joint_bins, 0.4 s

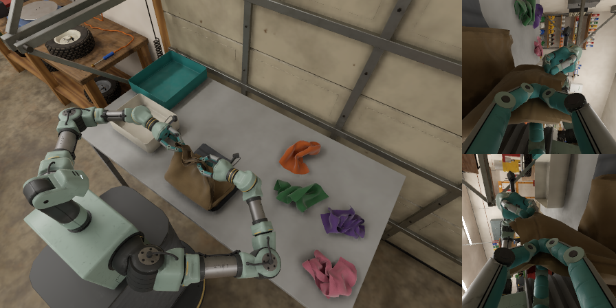R joints 59 50 -60 106 -62 55 -47, 473 -60 1036, 0 97 -24, -48 -21 -85, 1, tips 0 -5 148, 6 2 147, -10 11 147. L joints 76 53 -84 104 -40 45 -60, 484 63 1035, 2 -97 -24, 49 -20 85, 1, tips 0 5 147, 6 1 147, -8 -10 149. Torso joints 345. Base. Camera 66 -499 1959, 46 33 -83, 58 -82 0

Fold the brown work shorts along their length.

139 120 116 106 129 136 168 0 128 128 128 128 128 128 128 128 128 138 116 115 102 132 144 163 3 128 128 128 128 128 128 128 128 128 128 128 128 128
